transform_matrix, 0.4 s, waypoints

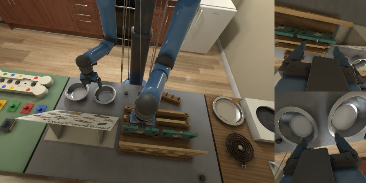R 361 -286 97, 0 0 -100, 0 -100 0, 94. L 635 51 244, 0 0 -100, 0 -100 0, 94. Base. Camera 811 9 833, -52 1 -86, -10 99 8
right matrix: 1.000 0.001 0.001 0.361 0.001 -1.000 -0.002 -0.286 0.001 0.002 -1.000 0.097; gripper: 0.094
left matrix: 1.000 0.001 0.000 0.635 0.001 -1.000 -0.001 0.051 0.000 0.001 -1.000 0.244; gripper: 0.094
base: 0.000 0.000 0.000

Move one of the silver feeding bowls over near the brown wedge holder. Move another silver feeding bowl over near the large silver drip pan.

right matrix: 1.000 0.000 0.000 0.375 0.000 -1.000 -0.002 -0.325 0.000 0.002 -1.000 0.107; gripper: 0.068
left matrix: 1.000 0.001 0.000 0.600 0.001 -1.000 0.000 0.007 0.000 0.000 -1.000 0.214; gripper: 0.068
